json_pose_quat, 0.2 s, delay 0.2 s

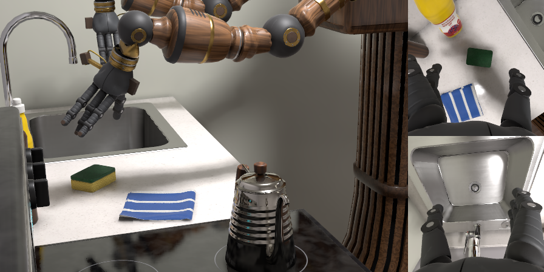R 699 -237 204, 0 0 -100, 0 100 0, 126, tips 0 -75 145, 23 74 147, 0 74 147, -23 74 147. L 787 238 162, 36 -27 -89, -66 -75 -3, 126, tips 0 76 145, 23 -103 129, 0 -74 147, -23 -103 129. Camera 938 1718 570, -25 -92 -29, -96 27 -3
{"right": {"position": [0.699, -0.237, 0.204], "rotation": [0.000, 0.000, -1.000, 0.000], "gripper": 0.126, "thumb": [0.000, -0.075, 0.145], "index": [0.023, 0.074, 0.147], "middle": [0.000, 0.074, 0.147], "ring": [-0.023, 0.074, 0.147]}, "left": {"position": [0.787, 0.238, 0.162], "rotation": [0.065, 0.910, -0.345, 0.222], "gripper": 0.126, "thumb": [0.000, 0.076, 0.145], "index": [0.023, -0.103, 0.129], "middle": [0.000, -0.074, 0.147], "ring": [-0.023, -0.103, 0.129]}}

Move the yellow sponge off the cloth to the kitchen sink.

{"left": {"position": [0.788, 0.217, 0.161], "rotation": [0.058, 0.906, -0.367, 0.205], "index": [0.023, -0.102, 0.129], "ring": [-0.023, -0.102, 0.129]}}
